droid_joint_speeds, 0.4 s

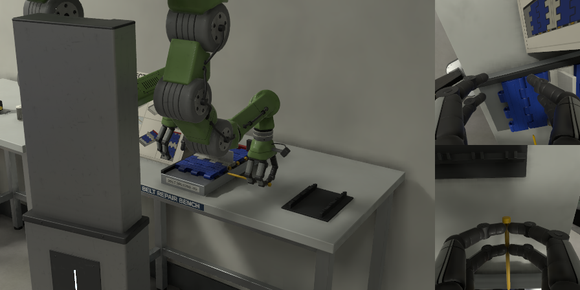R joints 8 -23 54 66 138 120 -38, 437 -251 43, 0 -1 -100, -98 20 0, 1, tips 18 -9 130, 18 8 130, -18 8 130, -18 -9 131. L joints -20 -15 65 49 138 122 -50, 473 53 91, 1 0 -100, 88 -47 0, 60, tips 18 38 146, 18 -38 147, -18 -44 147, -18 60 147. Torso joints 847. Base. Camera -1158 -752 795, 87 35 -35, 38 -92 1

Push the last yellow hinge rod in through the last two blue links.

[-0.08, 0.03, -0.05, -0.01, 0.02, -0.04, 0.10, 1.00, 0.000, 0.000, 0.000, 0.000, 0.000, 0.000, 0.000, 0.000, 0.000, 0.000, 0.000, 0.000, 0.00, 0.00, 0.00, 0.00, 0.00, 0.00, 0.00, 0.53, 0.000, 0.000, 0.000, 0.000, 0.000, 0.000, 0.000, 0.000, 0.000, 0.000, 0.000, 0.000, 0.000, 0.000, 0.000, 0.000]
